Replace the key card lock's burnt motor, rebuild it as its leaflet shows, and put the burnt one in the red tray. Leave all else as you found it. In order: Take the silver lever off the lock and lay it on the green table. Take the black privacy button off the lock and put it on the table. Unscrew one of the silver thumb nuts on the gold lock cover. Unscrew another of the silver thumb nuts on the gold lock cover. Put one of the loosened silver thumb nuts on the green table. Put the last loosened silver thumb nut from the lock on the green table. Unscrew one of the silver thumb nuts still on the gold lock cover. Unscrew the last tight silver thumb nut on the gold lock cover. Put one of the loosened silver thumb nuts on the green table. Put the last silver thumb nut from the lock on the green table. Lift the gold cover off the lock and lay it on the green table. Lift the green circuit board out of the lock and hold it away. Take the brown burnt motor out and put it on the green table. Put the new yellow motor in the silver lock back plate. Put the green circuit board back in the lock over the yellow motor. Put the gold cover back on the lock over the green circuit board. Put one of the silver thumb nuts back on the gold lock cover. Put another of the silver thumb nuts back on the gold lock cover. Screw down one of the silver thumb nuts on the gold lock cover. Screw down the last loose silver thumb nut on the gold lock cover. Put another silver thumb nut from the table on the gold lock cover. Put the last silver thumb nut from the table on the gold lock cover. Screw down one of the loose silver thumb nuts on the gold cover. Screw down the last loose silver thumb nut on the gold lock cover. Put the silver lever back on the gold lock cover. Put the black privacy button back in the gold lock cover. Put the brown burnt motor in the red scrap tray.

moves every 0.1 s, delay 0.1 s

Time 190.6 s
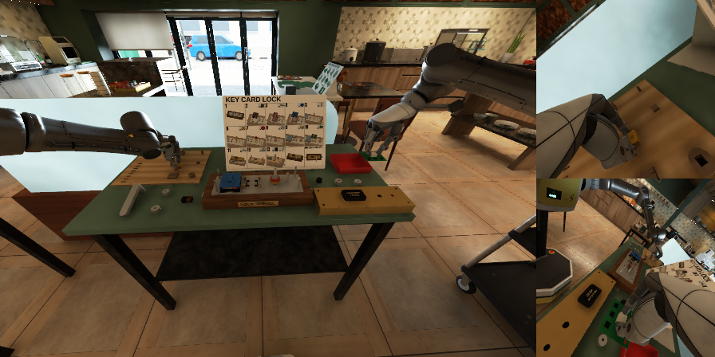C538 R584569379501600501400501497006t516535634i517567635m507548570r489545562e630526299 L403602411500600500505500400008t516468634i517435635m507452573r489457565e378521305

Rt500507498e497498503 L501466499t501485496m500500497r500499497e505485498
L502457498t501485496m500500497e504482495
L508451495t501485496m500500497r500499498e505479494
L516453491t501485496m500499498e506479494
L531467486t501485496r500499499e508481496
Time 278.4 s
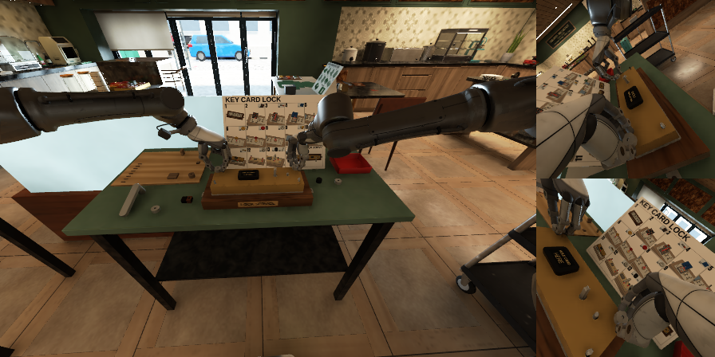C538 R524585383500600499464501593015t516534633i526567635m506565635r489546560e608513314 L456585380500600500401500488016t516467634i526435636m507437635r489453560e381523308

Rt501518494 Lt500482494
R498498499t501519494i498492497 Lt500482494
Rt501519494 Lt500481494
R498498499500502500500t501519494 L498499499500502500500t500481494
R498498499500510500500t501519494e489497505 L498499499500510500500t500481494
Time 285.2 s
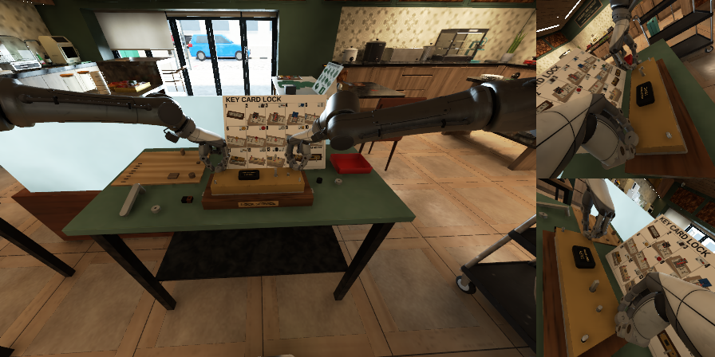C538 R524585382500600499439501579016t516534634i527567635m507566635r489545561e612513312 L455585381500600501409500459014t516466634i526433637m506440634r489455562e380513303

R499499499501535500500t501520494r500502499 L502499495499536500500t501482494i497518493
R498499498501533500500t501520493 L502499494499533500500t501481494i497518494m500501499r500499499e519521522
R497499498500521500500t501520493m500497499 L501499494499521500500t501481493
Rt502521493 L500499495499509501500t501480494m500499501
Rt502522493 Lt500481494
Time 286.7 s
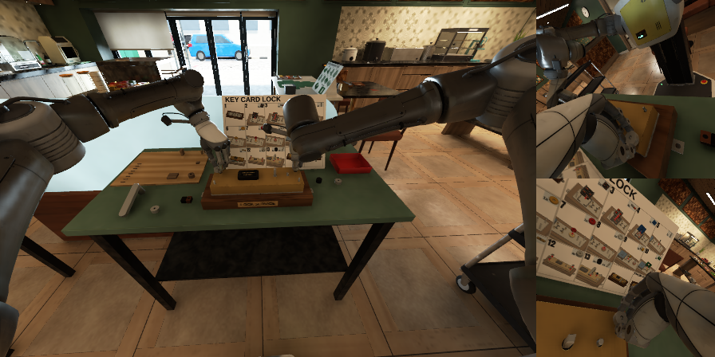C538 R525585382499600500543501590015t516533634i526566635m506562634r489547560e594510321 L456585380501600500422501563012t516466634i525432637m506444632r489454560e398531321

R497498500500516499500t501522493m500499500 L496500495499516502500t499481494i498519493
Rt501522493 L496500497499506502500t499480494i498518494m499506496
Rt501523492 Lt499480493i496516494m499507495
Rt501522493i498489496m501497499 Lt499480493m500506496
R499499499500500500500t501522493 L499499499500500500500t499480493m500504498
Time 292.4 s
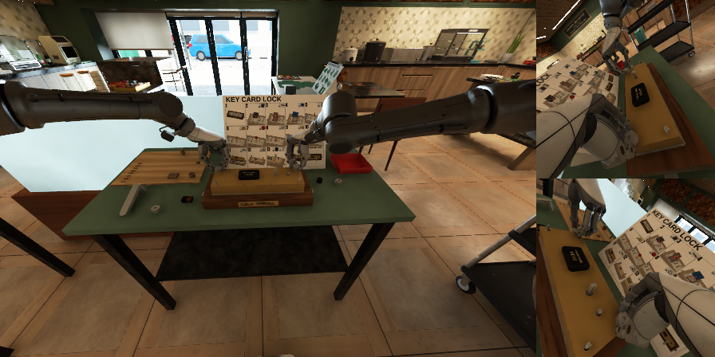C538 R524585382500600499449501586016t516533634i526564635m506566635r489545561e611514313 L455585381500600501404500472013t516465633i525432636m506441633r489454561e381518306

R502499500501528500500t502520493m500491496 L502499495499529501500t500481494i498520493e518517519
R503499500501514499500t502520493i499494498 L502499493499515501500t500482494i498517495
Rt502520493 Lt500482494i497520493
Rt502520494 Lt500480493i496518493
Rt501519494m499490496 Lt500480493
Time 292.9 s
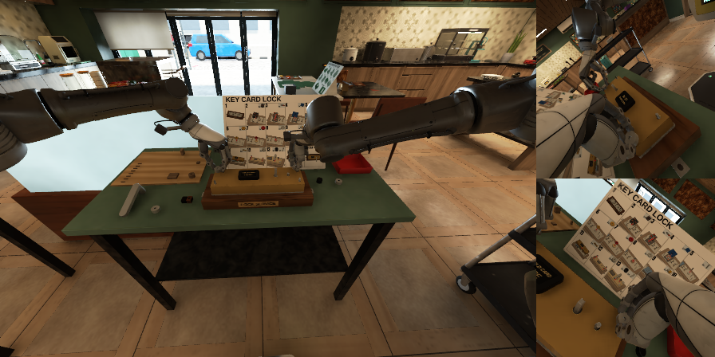C538 R524585382499600500484500599016t516534633i526564634m507567635r489547560e606513316 L456585380501600501400501509013t516466634i527432636m506441633r488453560e385525311

R503499500500507499500t501519494 L500499495499506501500t500480493
R503498500500517499500t502520494 L499499495499516501500t500480493m500499501
R502499500500524500500t501519494e480496510 L499499495499524501500t500480493
R501499499500527500500t501519493i498494498 L500499495499527502500t500481493
R501499499500527499500t502520493 L500499495499527502500t500481493m501498501e529508519
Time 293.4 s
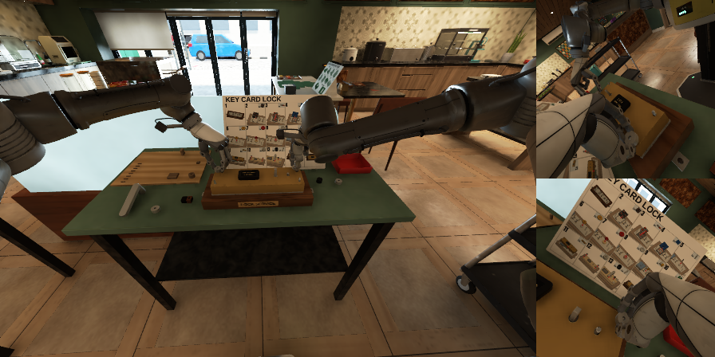C538 R524585382499600500505500600015t516533634i526564634m506566635r489547560e602512318 L456585380502600501404501529012t516465634i526432636m506442633r488453560e389528315

R501499500499527498500t501520493 L499499495499527502500t499481493i497519493m501496501e529507517
R502499499499528499500t502520493 L499499495499527502500t499481494i497518494m501495502e530508516
R503499499500528499500t502520493 L498499495499528502500t499481494i498516495e531507514
R503498498500521498500t501520494i498495499m500488496 L497499494500522502500t499481493m501493503
R503498498500511498500t502520494 L496499494500511502500t499482494i498519494
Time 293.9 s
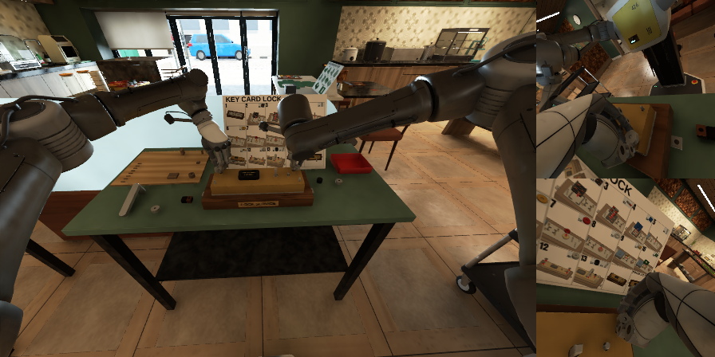C538 R524585382498600500551501586015t516534633i526563634m506567635r489547560e590509323 L457585380502600500429501570011t516464634i525431636m506443632r488453560e403531323

Rt502521493i498493498 Lt499482494i498518494m499506497
Rt502521493 L497499497499501502500t499481494m499508496
R502499498t502521493m499488495 Lt499480493
Rt501521493 Lt499480493i496517494m500504498
Rt501521493 L500499498500500500500t499480493
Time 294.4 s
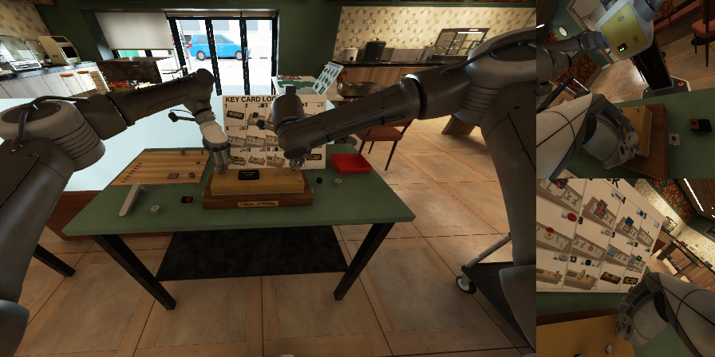C538 R524584382499600501559500581016t516533634i525564635m507567636r489547560e587509324 L457585380502600500436501577013t516466634i527433636m506441633r488453560e406532324

Rt501521493 Lt499480493
Rt501521493 Lt499480493m500502499
Rt501520493m500488494 Lt499480493
Rt501520493 L501499498500500500500t499480493
Rt501521493 Lt499480493
Rt501521493i499494498 Lt499480493
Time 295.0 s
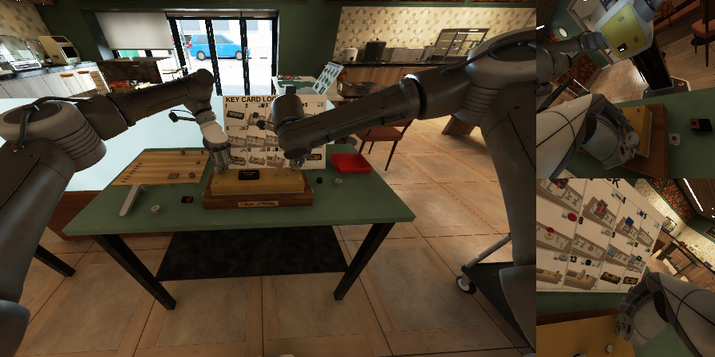C538 R524584382500600501559500581016t516534634i525564635m507567635r489547560e587509324 L457585380502600499437502577013t516466634i526433636m506441633r488453560e406532325

Rt501520493 Lt499480493
Rt501520493 L500499498t499485496i498512496
Rt501520493 L498499497500498502500t500496499i499504499m500501500
Rt501520493 L496499497500496502500t500501500i500499500m500499500
Rt501521493 L496499497500493502500
Rt501521493 L496498497500490501500i500499500m500499500
Rt501521493 L497497497500486500500t500500499m500499500
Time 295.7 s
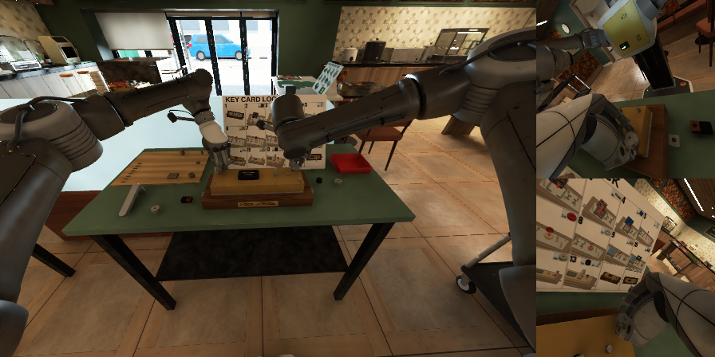C538 R524584382499600500559500581016t516533634i526564635m508567635r489547560e587509324 L456585380500600499433501574017t515469634i526431636m506440633r488453560e404532324

Rt501521493 L497496497500480500500t500502500i500497500m500497500
Rt501521493 L498497498500468500500t499506500i499493499m501489500r500502503e473490484
Rt501521493 L498498498500458500500t499507500m501487500r500501505
Rt501521493 L499498498501454500500t499504500m501488500r500501506
Rt501520493 L500498499501453500500t500500501i500499500m500496501r501501506e468482472
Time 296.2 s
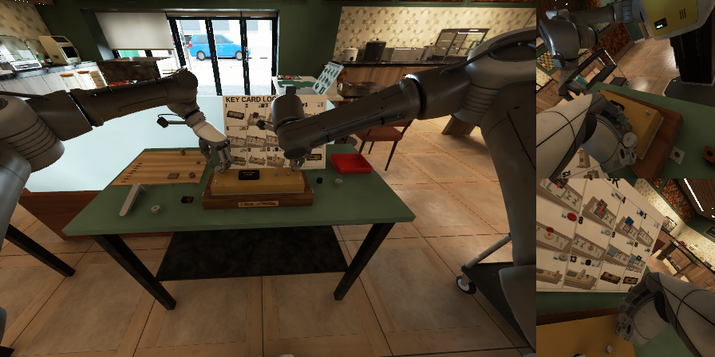C538 R524584382500600500559500581016t516534634i526564635m508567635r489547560e587509324 L456584380499600499406500534031t515474634i526425636m506428634r489454563e391527316

Rt501520493 L500498499501453499500t500498500i500501500r501501505
Rt501520493 L500498499501453499500m500502501r500502504e485468475
Rt501520493 L501498498501457499500
Rt501520493 L501498498502461500500
Rt501520493 L501498498502463500500e513461488
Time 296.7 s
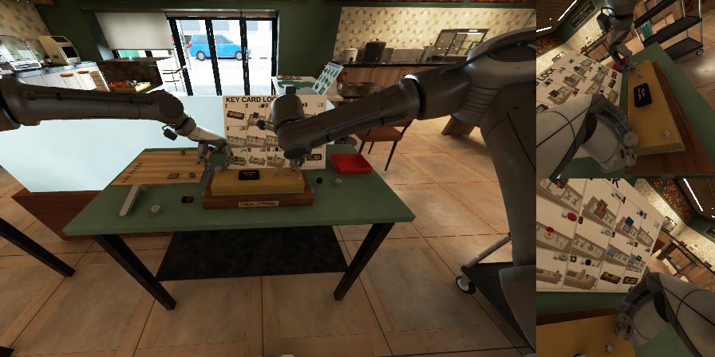C538 R524584383500600500559500581016t516534634i526564635m508567635r489547560e587509325 L455585380499600499412499452033t515473634i526425635m507425635r489457571e381512303

Rt501520493 L502498497501465499500e510476493
Rt501520493m498487494 L502499497501465500500e502497500
Rt501520493 L501500498501461500500
Rt501520493m499487494 L501499499501457500500
Rt501520493 L502500499501464500500
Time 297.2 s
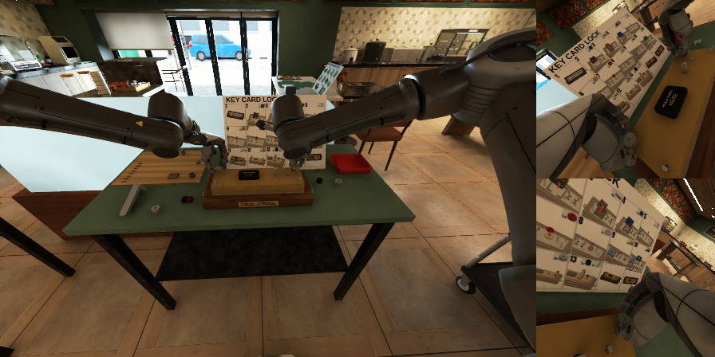C538 R524585383500600500559500581015t516534634i526564635m506567635r489547560e587509325 L455585380500600499463499407032t515473634i525425635m507425635r489457571e384503300

Rt501520493 L502501499501475500500
Rt501520493 L501501499501487501500
Rt501520493 L500500499501495501500
Rt501520493
Rt501520493
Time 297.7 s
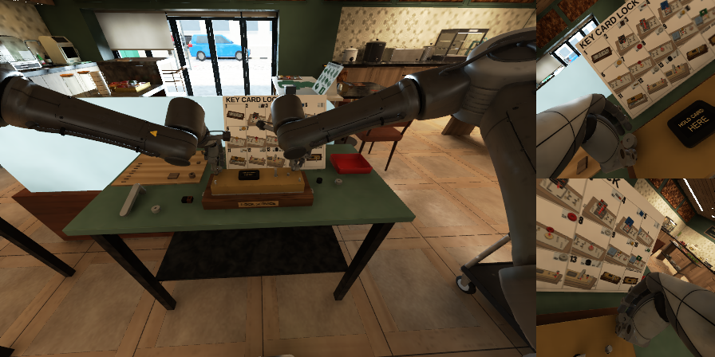C538 R524585383500600501559500581016t516534634i526564635m507567635r489547560e587509325 L456585380500600500503500400032t515473634i525425635m507425635r489457571e388503304

Rt501520493 L501498498i500502500m500502500
Rt501520493 Lt501497500i500505500m500505500
Rt501520493 L502498498500501500500i500505500m500505500
Rt501520493i499494498 Lt501496500i500505500m500505500
Rt501520493 L501499499500501500500t500497500i500505500m500505500
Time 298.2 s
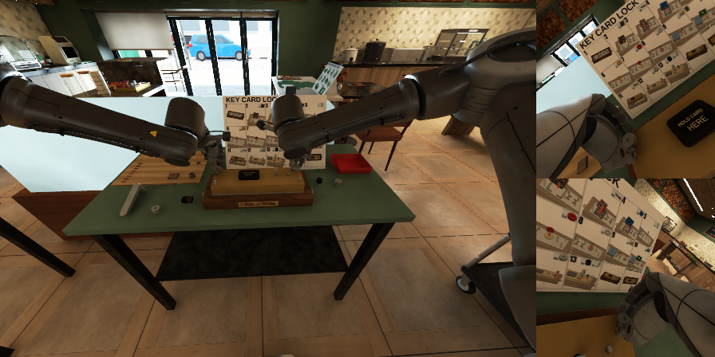C538 R524585383500600501559500581016t516534634i526564635m507567635r489547560e587509325 L456585379500600500502500400025t515471634i526430636m507430635r489457571e388503304

Rt501520493 L500499499500501500500t500497501i500505500m500505500
Rt501520493 L500499499500502500500t500501500i500506500m500505500
Rt501520493 L501499499500503500500t500498499i500502499m500502499
Rt501520493 L501499499500504500500t501489497i499505498m500505497r500499498e502499500
Rt501520493 L501499499500507500500t502481495i498508497m500508496r500500497
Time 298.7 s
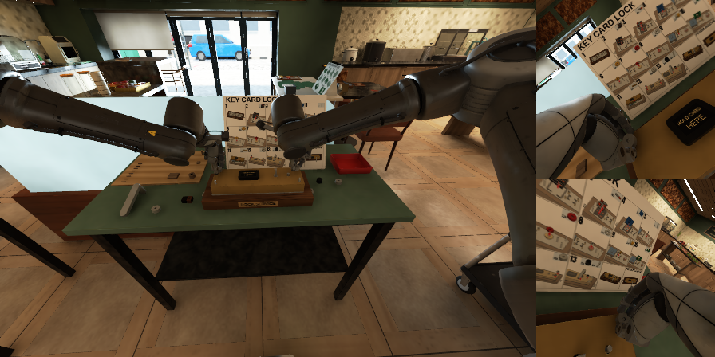C538 R524585383500600500559500581015t516534634i526564635m507567635r489547560e587509325 L456585380500600500498500400019t515470634i526435636m507434636r489457571e387503303

Rt501520493 L500498498500511500500t502478494i498510497m499509496r500500497
Rt501520493 L500498499500520500500t502478493m499510496r500500497
Rt501520493 L500499499500529500500t502479493i498511496r500500497
Rt501520493 L500499499500534500500t502479493r500499497e495498495
Rt501520493 L501499499500535500500t502480494i498512496r500499497
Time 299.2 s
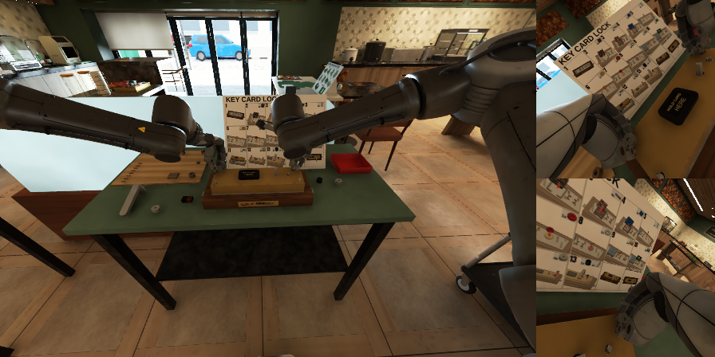C538 R524584383500600500559500581015t516534634i526564635m507567635r489547560e587509325 L456585379500600500463499407016t516467634i525434636m506436635r489456566e384504300

Rt501520493 L502498499500534500500t501483495m500506498r500499497
Rt501520493 L502499499500534500500t500486496i499512496m501503499r500499497
Rt501520493 L502499498500535500500t501484495i499514496r500499497
Rt501520493 L502499498500536500500t501481494i498515495m501503499r500499498
Rt501520493i499495498 L503499496499536499500t501480494r500499499
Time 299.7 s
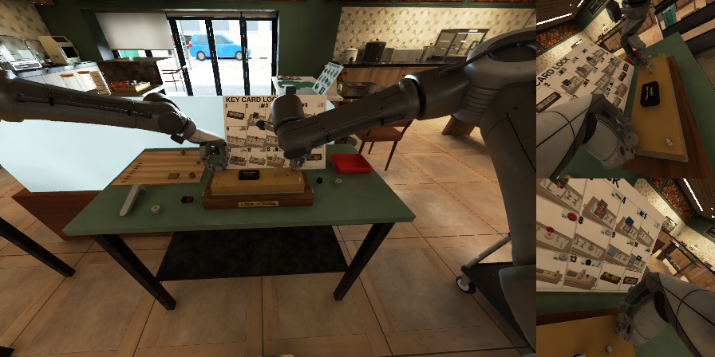C538 R524585382500600500559500581015t516534634i526564635m507567635r489547560e587509324 L455585380500600500415500447014t516466634i526433636m506440634r489454561e382507301

Rt501520493 L503498496499536500500t501480493i497517494m500503499
Rt501520493m499487494 L503498495499536500500t501480494i497518494e514528523
Rt501521493 L503499494499534500500t501480493m500499500e519522523
Rt501521493 L502499494499523501500t501480493
Rt501521493 Lt500481493m500497501
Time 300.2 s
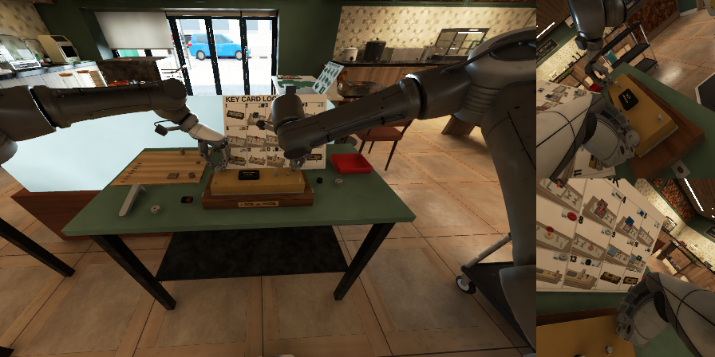C538 R524584382500600500559500581015t516533634i526563634m507567635r489547560e587509324 L456585380501600501400501505012t516465634i525432636m506443633r489454560e384523310

Rt501521493i499496499 L500499493t500480493i498518494
Rt501521493 Lt500480493i497520493
Rt501521493 L500499495499502501500t500480493
R502499498t501521493 L500499495499510501500t500480493
Rt501521493 L500499495499520501500t500480493
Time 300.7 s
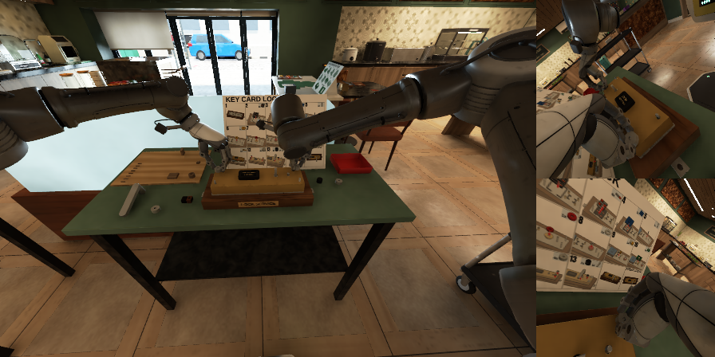C538 R524584382500600500559500581016t516534634i526564635m507567635r489547560e587509324 L456585380501600501401501512013t516466634i526432636m506441634r489454560e386524312

Rt501521493 L500500495499525501500t500480493
Rt501521493 L500499495499527501500t500480493e526511518
Rt501521493 L500499495499527502500t500480493m501498501e529509518
Rt501521493 L499499495500527502500t500480493m501497502e529508517
Rt501521493 L498499494500527502500t499480493i498519493m501496502e529507516
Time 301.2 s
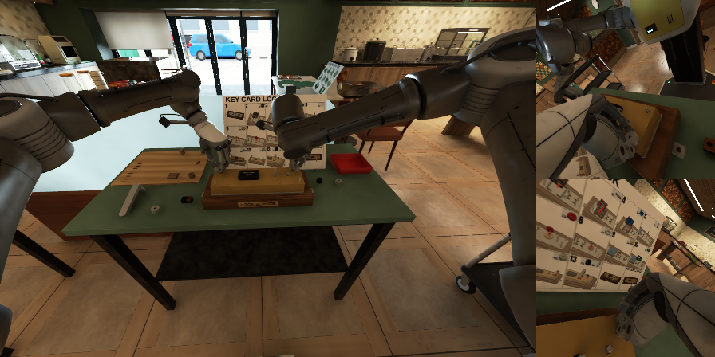C538 R524585382500600500559500581016t516534634i526564635m507567635r489547560e587509324 L456585380501600500416501554011t516465634i525432637m506444633r489454560e396529319

Rt501521493 L498499494499526502500t499480493i498517494m501494503e530507515
Rt501521493 L497499494499518502500t499480493i498518494
Rt501521493 Lt502480493i498515495m500504497
Rt501521493 Lt502479493m499507495
Rt501521493 Lt502479493m500506496
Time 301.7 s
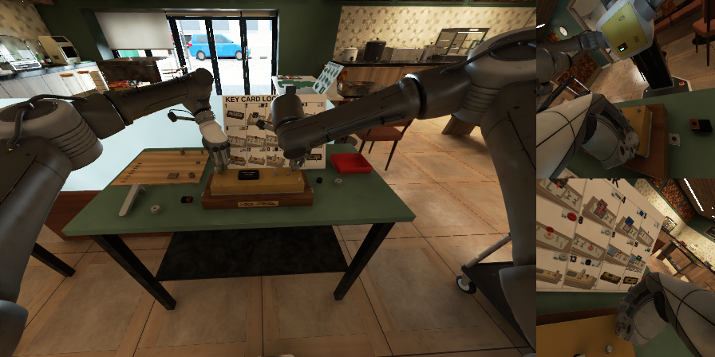C538 R524584382500600500559500581016t516534634i526564635m507567635r489547560e587509324 L457585380502600500436501577014t516466634i526432636m506440634r489454560e405531324

Rt501521493 L500499498500500500500t502479493m500505498
Rt501521493 Lt502479493m500504499
Rt501521493 Lt502478493m500503499
Rt501520493 Lt502478493m500502499
Rt501520493 L501499498500500500500t502478492
Rt501521493 Lt502478492
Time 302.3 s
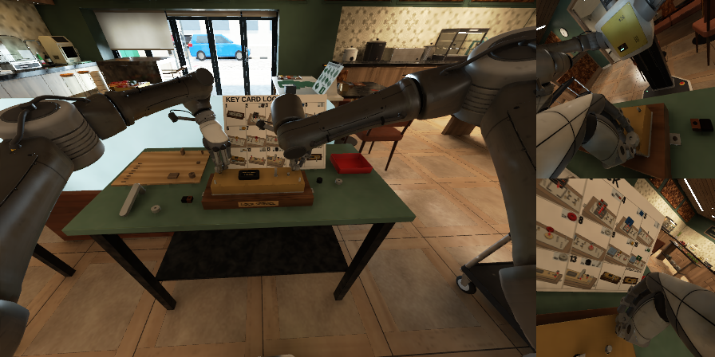C538 R524584382500600500559500581015t516534634i526564635m507567635r489547560e587509324 L457585380503600500436502577013t516466634i526433636m507442633r489454560e406531324

Rt501521493 L500499498t502478492i498515495
Rt501520493 Lt502478492
Rt501520493 Lt502478493
Rt501521493 L499499497500499502500t501489497i498508498m500501500
Rt501521493 L497500496500498504500t500501500i499500500m500499500
Rt501521493 L495500496500496504500i499499500
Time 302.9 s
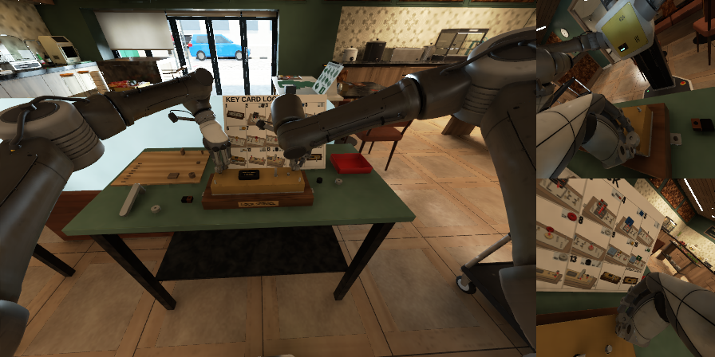C538 R524584382500600500559500581015t516534634i526564635m507567635r489547560e587509324 L457585380503600500436502577013t516467634i527432637m507442633r489454560e405532324

Rt501521493 L496499496499493503500i500499500m500499500
Rt501521493 L496498497499488501500t500499500i500499500m500498500
Rt501521493 L496497497500484501500t500499500i500499500
Rt501521493 L497497497500475501500t500503499i500495499m500494500e479494489
Rt501521493 L498498498500463501500t499507499i500493499m501486500r500502505
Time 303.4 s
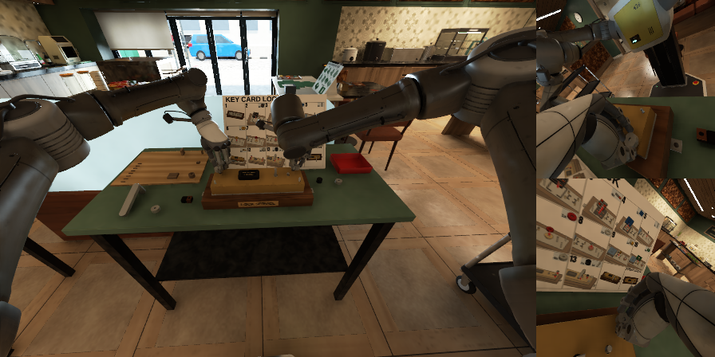C538 R524584382500600500559500581015t516534634i526564635m507567635r489547560e587509324 L457584380501600500421501562019t515470634i526430637m506438634r489454560e401530322

Rt501521493 L498498498500455501500t499507499m501484501r500501506e464486476
Rt501521493 L498499498500453500500t499503501i500498500m500490502r500501506
Rt501520493 L499499498500453500500t500499501m500498501r500501506e472477472
Rt501520493 L499499498501453500500m500502501
Rt501520493 L500499498501455500500m500502500
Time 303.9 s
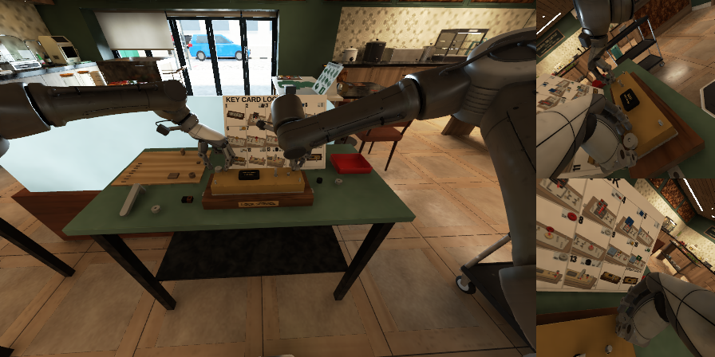C538 R524584382500600500559500581015t516534634i526564635m507567635r489547560e587509324 L456584380499600499401499484035t514475634i526424636m507423635r489456569e384521309

Rt501520493 L500499498501459500500t500499500r500500501e501461481
Rt501520493 L500499498501461500500
Rt501520493 L501498498501464500500
Rt501520493 L502499497501466500500e508484496
Rt501520493 L501499497501465501500
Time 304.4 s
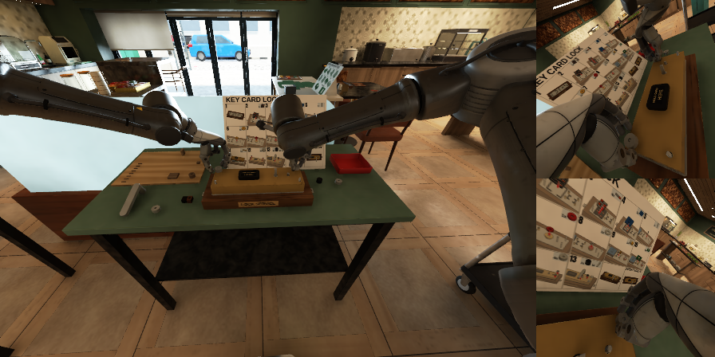C538 R524584383500600500559500581016t516534634i526564635m507567635r489547560e587509325 L456584380500600499437499423033t514474634i526425636m507425635r489456571e385500300

Rt501520493 L500499498501460500500
Rt501520493 L501499499501459500500
Rt501520493 L502500499502467501500
Rt501520493 L502502499501478501500
Rt501520493
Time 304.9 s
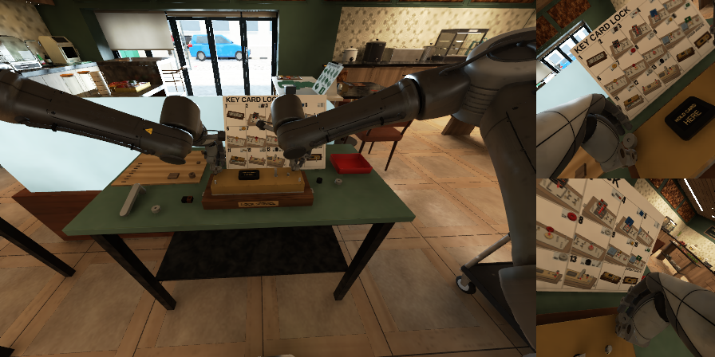C538 R524585383500600500559500581015t516534634i526564635m507567635r489547560e587509325 L456585379500600500497500400033t514474634i526425636m507425635r489456571e388500302

Rt501520493 L500500499500497501500
Rt501520493
Rt501520493m500486494
Rt501520493 Lt501497500i499504500m500502500
Rt501520493 Lt501494500i499506500m500505500
Rt501520493 Li500506500m500505500
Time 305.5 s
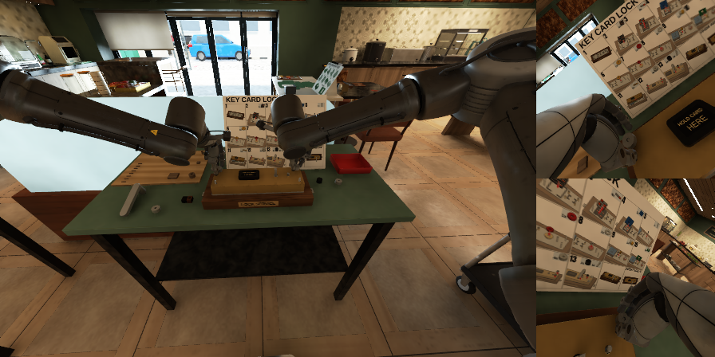C538 R524585383500600500559500581016t516534634i526564635m508567635r489547560e587509325 L456585379500600500502500400032t515473634i526426636m507425635r489456571e390500303

Rt501520493 L501499499501501500500t501495500i500506500m500505500
Rt501521493 Lt500499500i500506500m500505500
Rt501521493 L501499499500501500500i500506500m500505500
Rt501520493 L501499499500502500500i500502499m500505500
Rt501520493 L501499498500504500500t501491498i499504498m500502499
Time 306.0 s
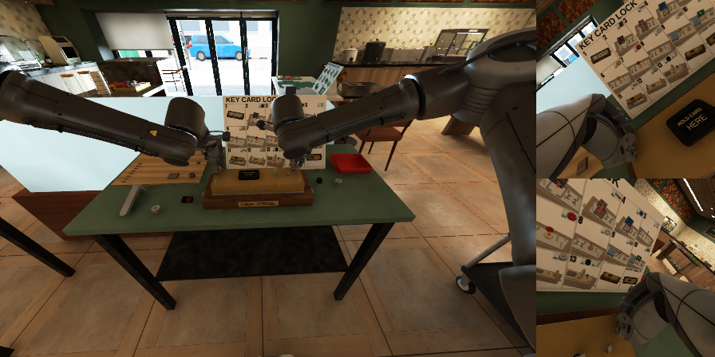C538 R524585383500600500559500581016t516534634i526564635m508567635r489547560e587509325 L456585379500600500501500400020t515469635i526434636m507433636r489456571e389501303

Rt501521493 L501499498500505500500t502483495i499507497m500505497r500500497
Rt501521493 L501499498500508500500t502478493i498511497m499508496
Rt501520493 L501498499500514500500t502481494i498510497r500500497
Rt501520493 L501498499500523500500t502481494i498511497m500509496r500500497e492502495
Rt501521493 L500499499500531500500t502479493i498512496m500510496r500500497
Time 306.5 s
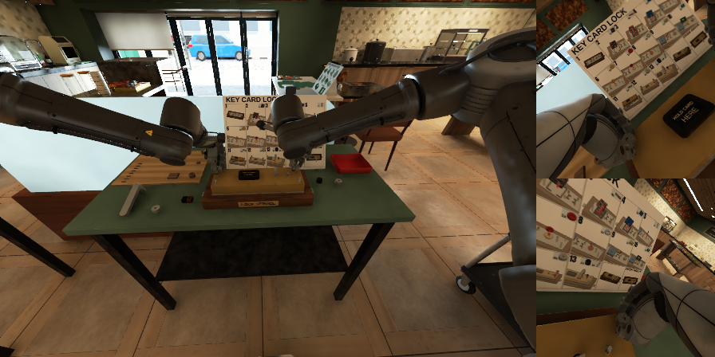C538 R524584383500600500559500581016t516534634i526564635m508567635r489547560e587509325 L456585379500600500487500401017t516467634i526435636m506433635r489456568e387501302

Rt502521493i498495499 L500499499500534500500t502478493m500509496r500499497
Rt502521493 L500499499500534499500t502479493m500508496r500499497
Rt502520493m498486493 L501498499500534499500t501482495m500505498r500499497e499507503
Rt502520493 L502498499500534500500t501486496i498511496m501503499r500499497
Rt502520493 L502498499500534500500t501485496i498512496
